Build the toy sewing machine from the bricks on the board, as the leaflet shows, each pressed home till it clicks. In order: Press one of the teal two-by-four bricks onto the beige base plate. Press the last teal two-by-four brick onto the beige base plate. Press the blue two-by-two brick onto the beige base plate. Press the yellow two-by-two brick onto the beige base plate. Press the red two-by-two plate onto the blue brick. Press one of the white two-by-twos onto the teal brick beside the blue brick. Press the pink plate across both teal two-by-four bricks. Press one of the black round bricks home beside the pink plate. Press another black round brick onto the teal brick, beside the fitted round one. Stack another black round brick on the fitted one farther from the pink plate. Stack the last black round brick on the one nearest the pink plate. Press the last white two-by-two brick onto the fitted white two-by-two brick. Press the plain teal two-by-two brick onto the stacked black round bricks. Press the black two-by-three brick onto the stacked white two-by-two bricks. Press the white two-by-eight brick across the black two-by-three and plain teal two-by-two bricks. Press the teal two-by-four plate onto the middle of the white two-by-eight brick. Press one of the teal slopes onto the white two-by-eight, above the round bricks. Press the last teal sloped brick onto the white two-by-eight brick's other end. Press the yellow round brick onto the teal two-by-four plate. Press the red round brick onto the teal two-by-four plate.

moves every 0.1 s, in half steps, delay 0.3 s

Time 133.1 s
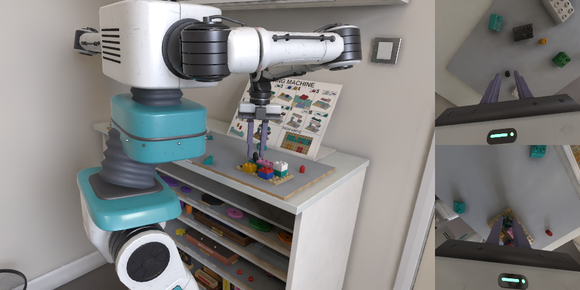C518 R534587499499600499600501501026e567500433 L434589610500600499518499402038e380506559

R505456496
R526456488500496500500
R550462480500490500500
R574478469500482500500
R589490464499478502500
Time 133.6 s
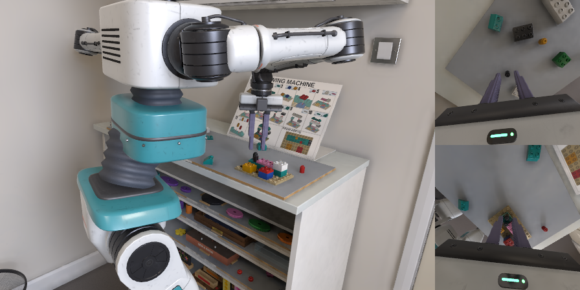C518 R535579498499600499600501501026e568497432 L434589610500600499518499402038e380506559

R594498462499474502500
R593502464500472500500
R594502467498470499500
R595502465498470499500
R594502462500470500500 L500502500
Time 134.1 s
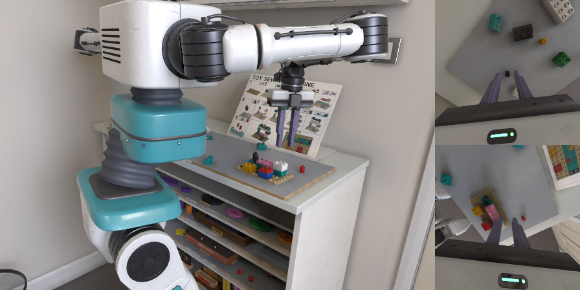C518 R557574489498600499598502521026e573495417 L434589610500600499518499402038e380506559

R594502460501470498500 L500504500
R594500462499470497500 L500508500
R595500465498472499500 L499510502502498501500
R588502468500476500500 L499512502
R576502470501480498500 L498512499
